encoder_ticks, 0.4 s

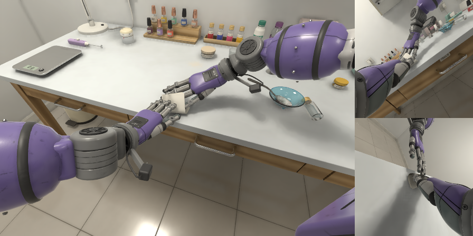R joints -45 115 62 88 142 -37 -96, 590 -276 749, 38 6 -92, 16 98 13, 31, tips 56 104 74, 27 144 96, 5 155 101, -17 145 97. L joints 121 24 -107 114 17 -43 78, 504 -115 740, 23 -26 -94, -62 70 -35, 29, tips 55 -104 75, 27 -143 97, 4 -152 104, -18 -144 98. Torso joints 245. Camera 206 -34 1127, 63 -30 -72, -42 -91 0
1540,3353,2751,3054,3665,1624,955,31,56,104,74,27,144,96,5,155,101,-17,145,97,3423,2325,826,3348,2247,1556,2932,29,55,-104,75,27,-143,97,4,-152,104,-18,-144,98,245

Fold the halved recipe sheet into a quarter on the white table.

1510,3377,2784,2955,3712,1563,896,31,56,104,74,26,145,96,4,154,102,-17,145,98,3397,2314,824,3323,2229,1565,2928,28,55,-104,75,27,-144,97,5,-151,106,-18,-145,98,245
